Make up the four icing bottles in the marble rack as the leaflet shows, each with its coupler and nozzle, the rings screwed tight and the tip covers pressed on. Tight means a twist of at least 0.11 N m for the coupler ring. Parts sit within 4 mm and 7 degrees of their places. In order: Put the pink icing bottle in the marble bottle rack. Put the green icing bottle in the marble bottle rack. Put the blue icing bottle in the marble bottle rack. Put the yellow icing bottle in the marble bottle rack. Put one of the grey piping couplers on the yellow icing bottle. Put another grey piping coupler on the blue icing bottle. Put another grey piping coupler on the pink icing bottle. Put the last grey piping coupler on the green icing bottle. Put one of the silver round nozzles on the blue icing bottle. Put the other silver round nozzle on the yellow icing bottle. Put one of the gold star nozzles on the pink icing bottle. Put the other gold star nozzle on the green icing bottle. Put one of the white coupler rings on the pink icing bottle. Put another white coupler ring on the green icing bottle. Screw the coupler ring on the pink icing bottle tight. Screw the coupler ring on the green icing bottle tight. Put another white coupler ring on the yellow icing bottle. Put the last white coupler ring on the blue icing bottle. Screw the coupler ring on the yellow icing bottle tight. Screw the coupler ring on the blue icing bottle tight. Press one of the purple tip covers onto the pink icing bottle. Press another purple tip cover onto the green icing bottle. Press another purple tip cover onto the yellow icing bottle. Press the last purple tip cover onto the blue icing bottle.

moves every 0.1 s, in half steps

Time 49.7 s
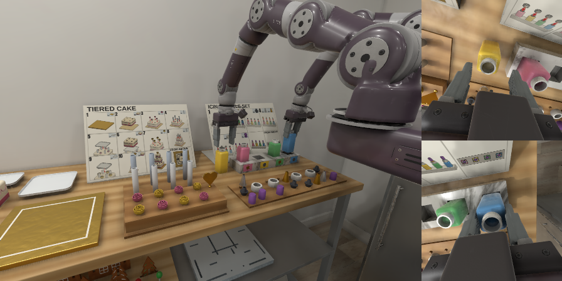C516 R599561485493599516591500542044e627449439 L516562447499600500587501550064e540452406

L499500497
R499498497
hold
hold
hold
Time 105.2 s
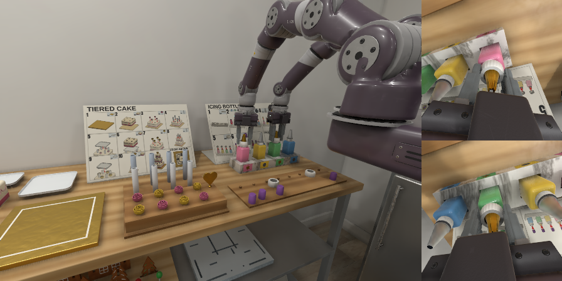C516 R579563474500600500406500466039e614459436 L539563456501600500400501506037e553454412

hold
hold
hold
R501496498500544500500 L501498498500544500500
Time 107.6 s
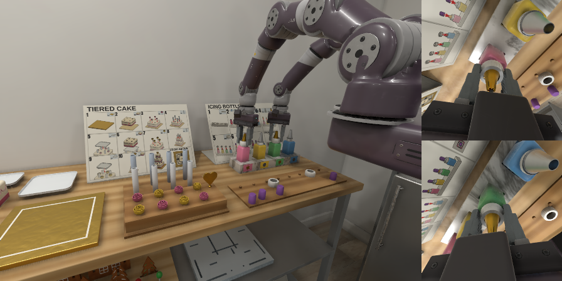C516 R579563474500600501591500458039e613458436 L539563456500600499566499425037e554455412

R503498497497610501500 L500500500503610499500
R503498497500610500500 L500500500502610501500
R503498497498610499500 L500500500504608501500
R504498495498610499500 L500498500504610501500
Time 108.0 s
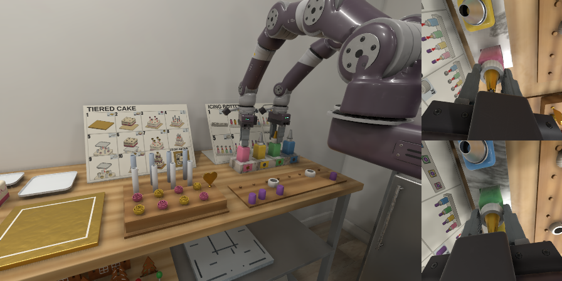C516 R579563474499600500531500405039e613458436 L539563456501600499491499400037e553455411

R504498495498608499500 L499498502504608501500
R504496495498608499500 L499498502504610501500
R504496495498604499514 L500498500504604501514
R501496496498572499509 L502498501504572501510
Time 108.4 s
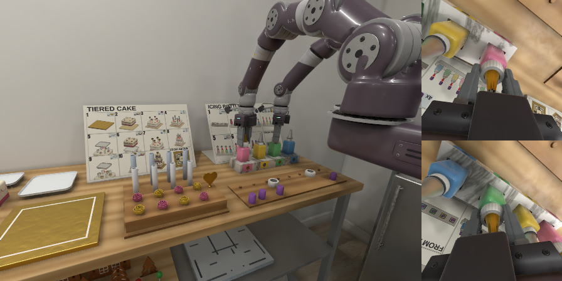C516 R580563474499600500456500410050e614458436 L539563456500600499424500436052e553455411

R501496498498528499500 L503498499502528501500
R501498498500466500500 L501498498502466501500
R501500498500414500500 L501498498500414500500
R501500498500390500500 L501498498500390500500
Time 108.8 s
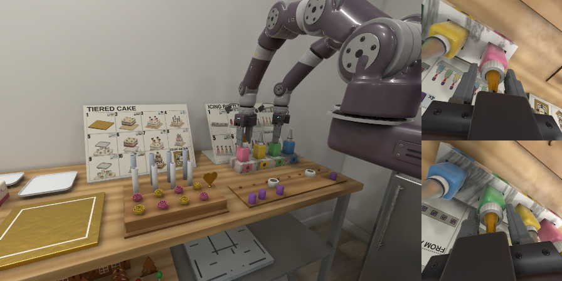C516 R580563474499600500470500405048e613458436 L539563456500600500434500424047e553455411

R501498498500384500500 L503498499500384500500
R501496498500386500500 L503498499500386500500
R501496498500386500500 L501500498500386500500
R503498499500386500500 L501500498500386500500
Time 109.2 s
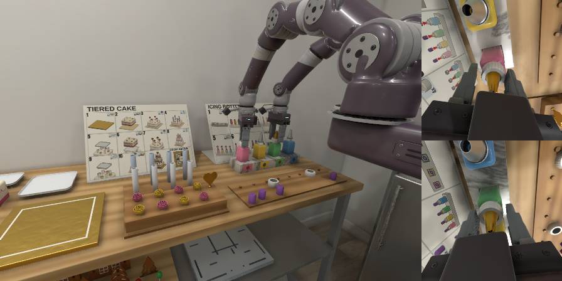C516 R579563474500600499543500410048e613458436 L539563457500600500503500400047e553455411

R503498499500388500500 L501498498500388500500
R502498501500388500500 L503498499500388500500
R501498498500386500500 L503498497500386500500
R501498498500386500500 L503498497500386500500
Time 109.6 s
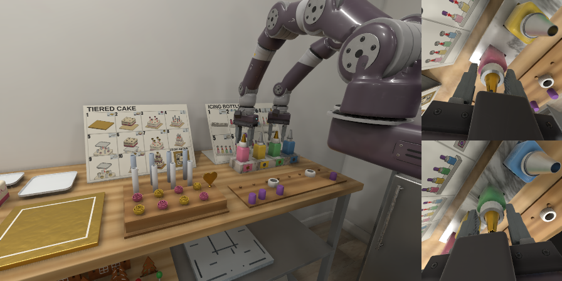C516 R579563474500600500595500470048e613458436 L539564457500600500575500434047e553455411

R503498499500386500500 L501498496500384500500
R503498499500386500500 L501498498500386500500
R503498499500386500500 L501498498500386500500
R501498498500388500500 L503498499500388500500
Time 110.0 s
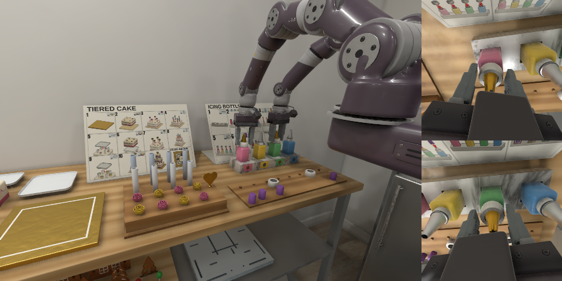C516 R579563474500600500581500559048e613458436 L539564457500600500598500522047e554455411

R501500498500386500500 L503498499500386500500
R503500499500386500500 L501496498500386500500
R503498499500386500500 L501496498500386500500
R503496499500386500500 L500498500500386500500
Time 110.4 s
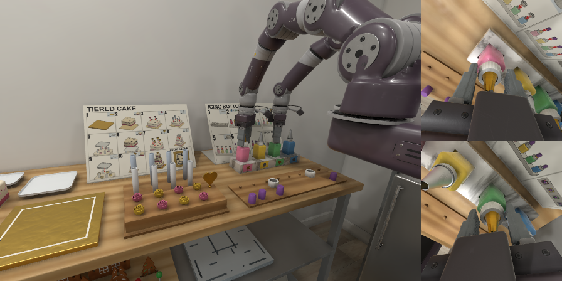C516 R579563475500600500510500599048e614458436 L538563456500600500549500587047e554455411

R501498498500386500500 L502498501500386500500
R501500498500388500500 L503498499500388500500
R501500496500386500500 L501498498500388500500
R503498497502386501500 L501500498502386501500
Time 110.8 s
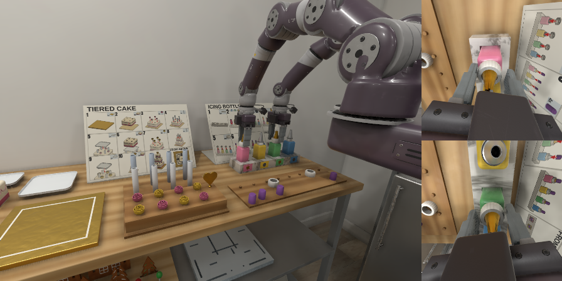C516 R579564474500600500433500575048e613459436 L538563457500600499469501595047e554455411

R501498498502386501500 L501500498502386501500
R501498498500386500500 L503498497500388500500
R501498496500394500460 L503498499500394500460
R503498497500436500460 L501498498500434500460
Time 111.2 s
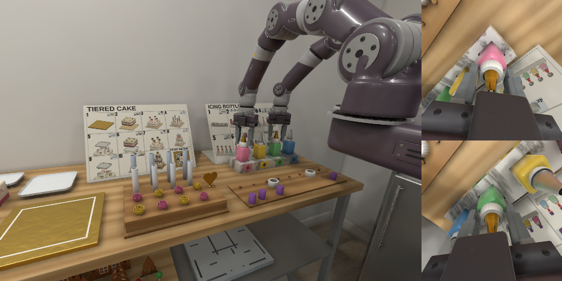C516 R579563474500600500400500502046e613459436 L539564456501600500410501543039e553455411

R503496499500478500460 L501496498500478500461
R503496499500498500490
R503498499500502500490
R501498496500502500490
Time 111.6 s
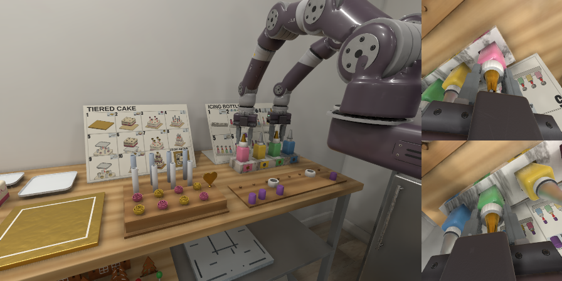C516 R579563474500600500400500492038e614459436 L539563456501600500406501533038e553455411

hold
hold
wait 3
L503496497
hold
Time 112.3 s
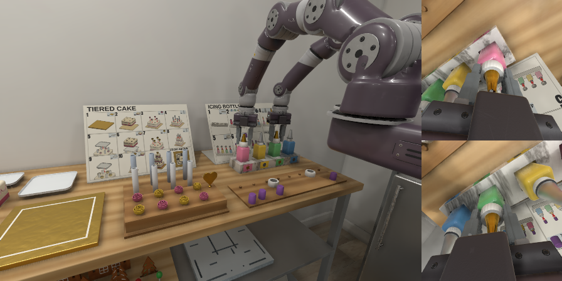C516 R579563474500600500400500493038e613458436 L539563456501600500406501534038e553455411

hold
hold
R503498499500546500500 L501496498502546501500
R503498499500592500500 L501496498502592501500
R503498499500612500500 L501496498500612500500
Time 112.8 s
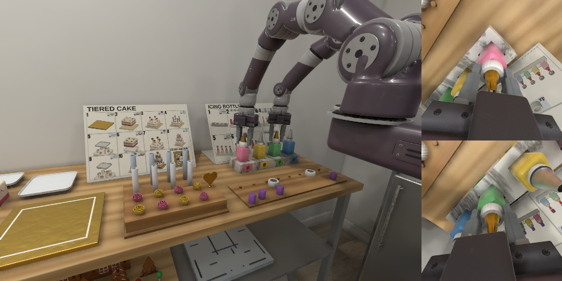C516 R579563474500600500403500525038e614458436 L539563456501600500421501562038e554455411

R501496498500614500500 L501496498499614502500
R501498498500614500500 L498496499501614503500
R503498499500612500500 L498496499502612501500
R503498497498612499500 L500496500502612501500
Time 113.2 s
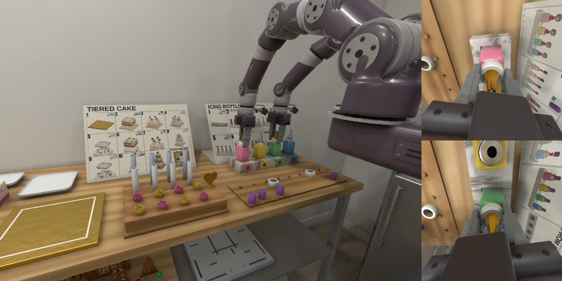C516 R579563474499600501454499589038e614458436 L539563456501600499494501600038e553455411

R503498497498612499500 L500496500502612501500
R503498497499614497500 L502496501502614501500
R503498497498614499500 L502498501502614501500
R502498494498614499500 L502498501502616501500
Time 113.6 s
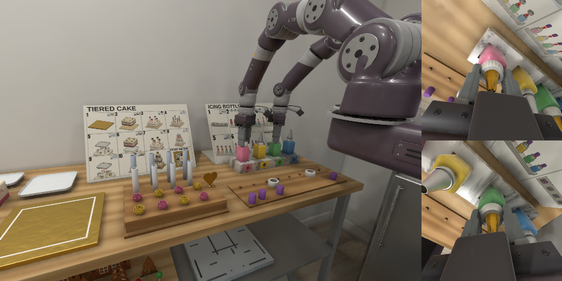C516 R579564475500600501534499594038e614459436 L539563456501600499569500573038e554455411

R504498495498614499500 L500498500502614501500
R501498496498614499500 L500498500502612501500
R501498496497614501500 L500498500502612501500
R501498496497614501500 L501498498502614501500
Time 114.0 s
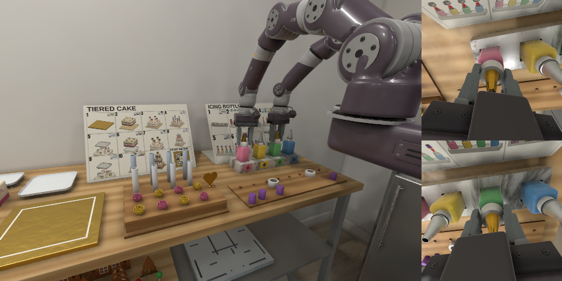C516 R579564475501600500588499547038e613459436 L539564456501600499600499508038e553455411

R501500496499612502500 L501498498502614501500
R501498496500614500500 L500498500501616503500
R501498496500608500500 L500496500501610503500
R501500498498582499500 L500498500502582501500
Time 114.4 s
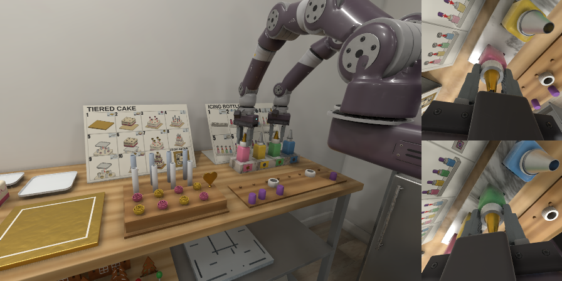C516 R579564474500600500591500458038e613459436 L539564456500600499566499425038e554455411

R501500496498558499500 L500498500504556501500
R501500496500544500500 L500498500504544501500
R501500496500538500500 L499498502502540501500
R501500496500530500500 L499496502502530501500
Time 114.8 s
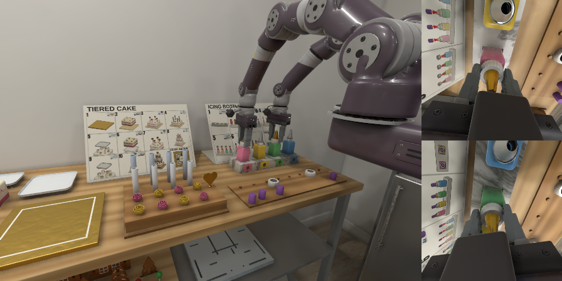C516 R579564474500600500570500428038e613459436 L539564456501600499535499406038e553456411

R501500496498520499500 L501496503504518501500
R501500496498514499500 L501496503504514501500
R501500496499514502500 L501496503504514501500
R501498498500498500500 L501498498500498500500
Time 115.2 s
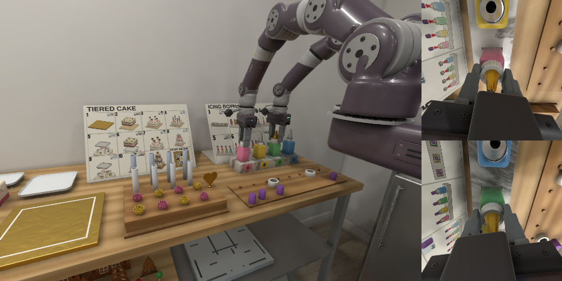C516 R579564474500600500561500420038e613459436 L539564456500600499524499403038e554455411

hold
hold
R503498499
hold
L501498496500502500500
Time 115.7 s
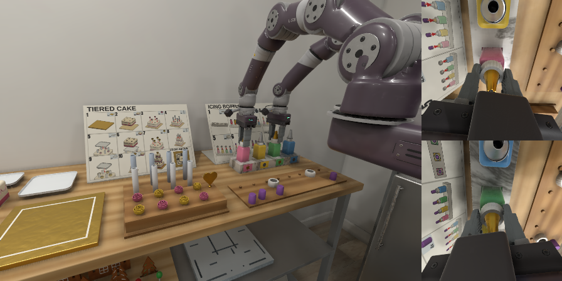C516 R579564475500600500563500422038e613459436 L539564456501600499527499404038e553456411

L501498498500516500500
L501498498499532502500
L503498499499540502500
R503498499500500500500 L503498499500490500500
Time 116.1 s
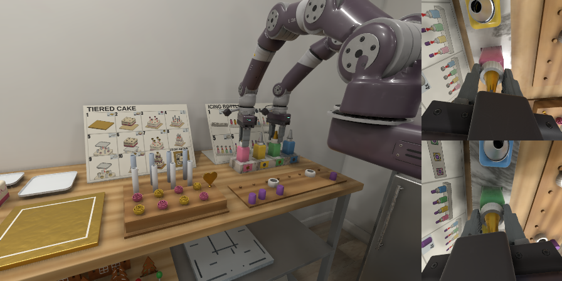C516 R579564475500600500563499422038e613459436 L539564456500600499513499401039e554456411

hold
hold
hold
hold
R501496498500500500514 L501496498500500500514
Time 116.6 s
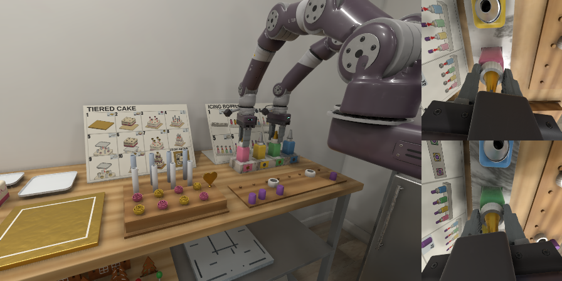C516 R579564475500600499563499422038e613459436 L539564456501600499520499402038e553456411

L501494498
R501494498 L501492498
R501492496502498501500 L501492496500496500500
R503482497500488500500 L501482498500484500500
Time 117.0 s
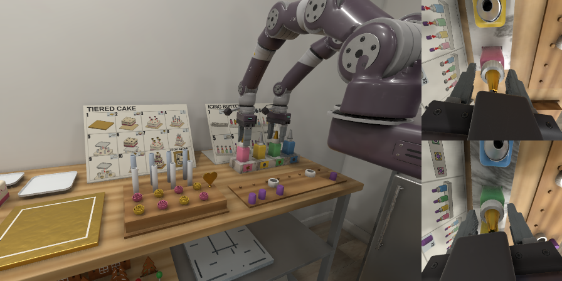C516 R579563474500600500564500423052e614459436 L539563456501600499523499403052e553455411

R503472497500476500500 L501470498500470500500
R503466497500472500500 L501462498500464500500
R505464493500470500500 L501458496500462500500
R505462491500468500500 L503460497500460500500
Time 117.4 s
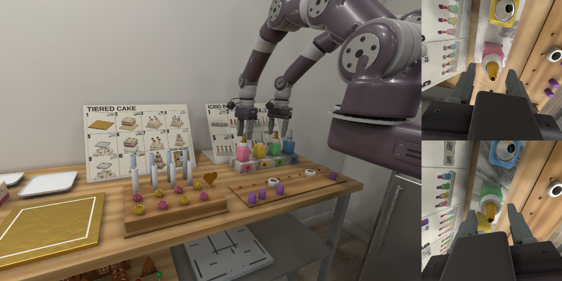C516 R580557474500600500577500436052e615454434 L538556456501600499544499410052e554450409

R508462490500468500500 L503462497500460500500
R511468487500468500500 L507464494500462500500
R514474484500468500500 L509466488500462500500
R518482479500470500500 L511472481500462500500
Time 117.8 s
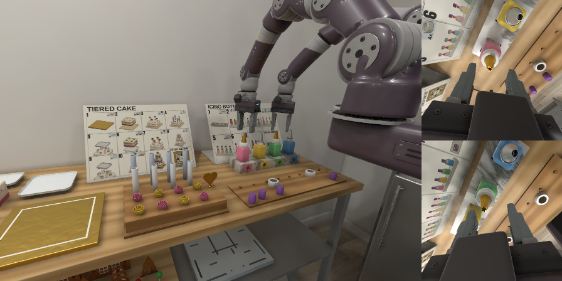C516 R582550471500600500591500459052e617448432 L540548455501600500571499429052e555444406

R522488476498470499500 L516480474500462500500
R525496473499470497500 L520494469497464501500
R526504471501468498500 L520506469497464501500
R521510472500468500500 L519516471500462500500
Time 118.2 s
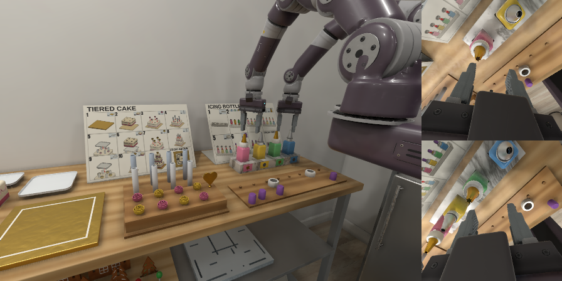C516 R587550466500600500598500481052e619443429 L543548449500600500587500451052e557440403

R519514471500470500500 L518518475500462500500
R519516473500470500500 L516520474500462500500
R520516475500470500500 L517520472500462500500
R521518478498470499500 L517520472500462500500
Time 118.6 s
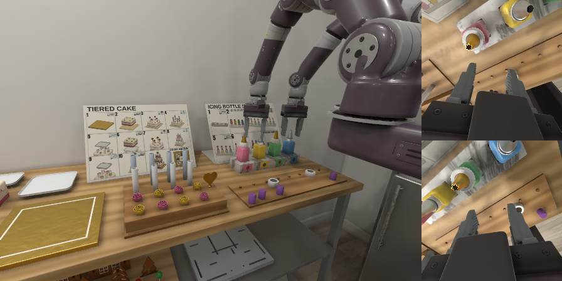C516 R590553461500600500600500501052e620442428 L546552444500600500597500474052e558440402

R523518479498468499500 L517522470500462500500
R523518479500468500500 L517522470500462500500
R521520478500470500500 L517522472500462500500
R519520477500470500500 L516522474500462500500
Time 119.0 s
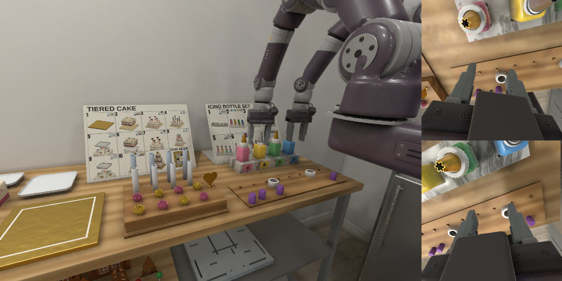C516 R595558456500600499596500526052e621443427 L550557438500600500600500506052e560440402

R519518477500468500500 L516520474500462500500
R519516477500468500500 L516518474500462500500
R519516477500470500500 L516518474500464500500
R520520475500470500500 L517520472500462500500
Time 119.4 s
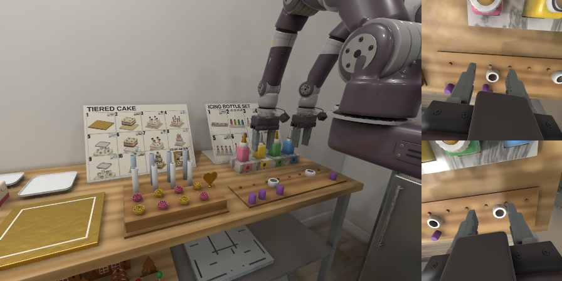C516 R599562452500600500588500548052e621443427 L553562433500600500594500534052e561442402

R518520475500470500500 L517520472500462500500
R518520475500468500500 L517522472500462500500
R519518473500468500500 L517524472500464500500
R519518473500470500500 L515524471500464500500
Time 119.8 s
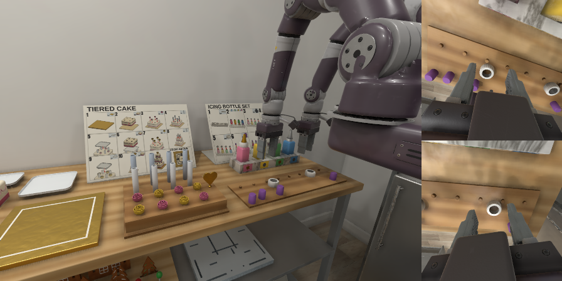C516 R602567447501600500574500567052e620445427 L556567427500600500581500558052e562444402

R519518473500470500500 L516522470500462500500
R520518475500468500500 L515522471500462500500
R520518475500468500500 L517522472502462501500
R519520477500470500500 L517522472500462500500
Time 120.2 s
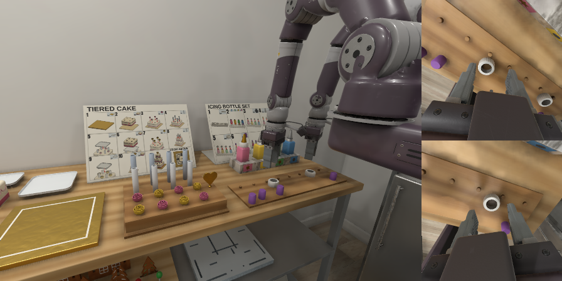C516 R606571442501600500557500582052e620447426 L559572421500600500562500579052e563447403

R518522481500470500500 L514520473500462500500
R514522486500472500500 L514518473500464500500
R508522490500476500500 L513516477500468500500
R502514494500484500500 L510510485500480500500
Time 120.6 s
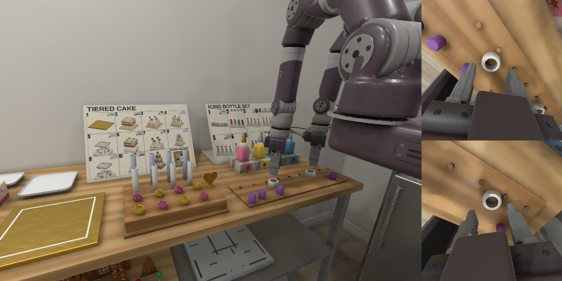C516 R608576439501600500540500592052e619450427 L562576416500600499540501592052e565450404

hold
hold
L501498498
hold
L501498498
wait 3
R501500498 L499500497
hold
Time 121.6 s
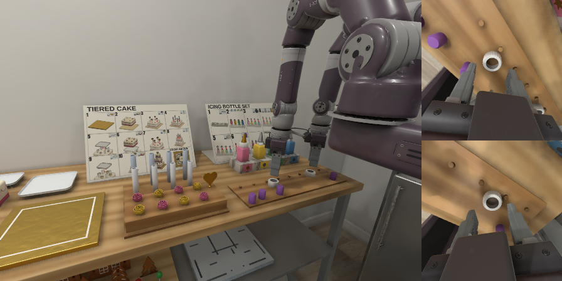C516 R608576439501600500539500592052e619451427 L562576416500600499539501592052e565450404

hold
hold
R502520501 L502518501
R501542503 L503538503
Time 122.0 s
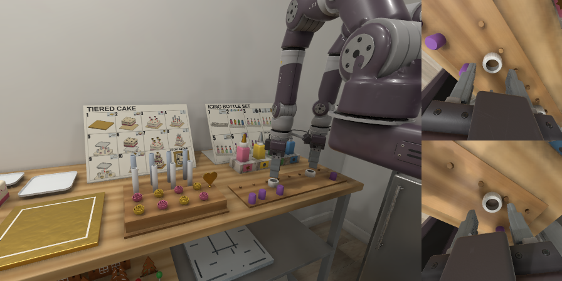C516 R608578439501600500539500592052e618452428 L562578416500600499539501592052e565452405

R501548503 L505546504
R499540502501500503500 L504538501
R501524498 L503524499502500501500
R502512494502500501460 L501512496502500501460
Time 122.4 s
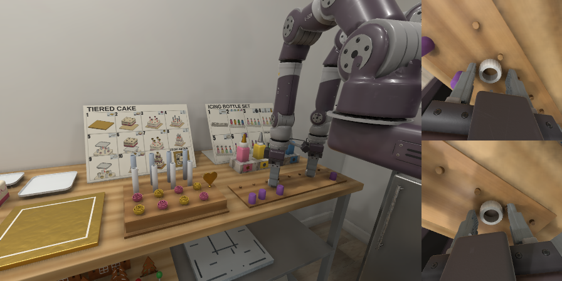C516 R608587440500600500539500592052e617460430 L562586417500600499539501592052e565460407

R501504496500500500460 L501504496502500501460
R501502498500500500460 L501502498500500500462
R500502500
hold
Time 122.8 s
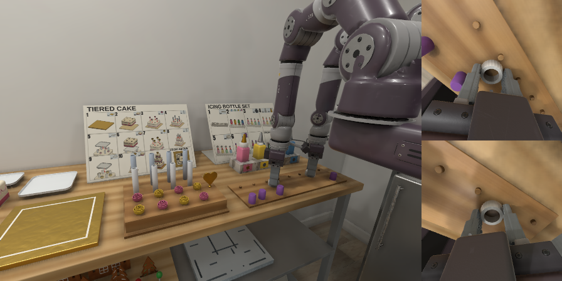C516 R608587440500600500539500592038e616461431 L563587417500600499539501592038e565460407

hold
R500498500 L500498500502498501500
R500478500500490500500 L502478501502490501500
R499452502500480500500 L502454505500482500500
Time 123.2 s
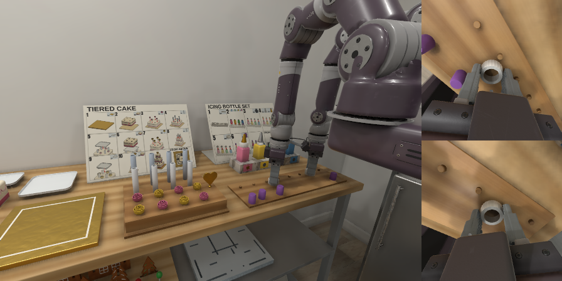C516 R608584440500600500535500594038e617460430 L562584417500600500535500594038e565459406

R498428510500472500500 L501426513500472500500
R497414520500466500500 L502414524500466500500
R494410534500462500500 L500410540498462499500
R490414545501462498500e534448483 L498414557498460499500
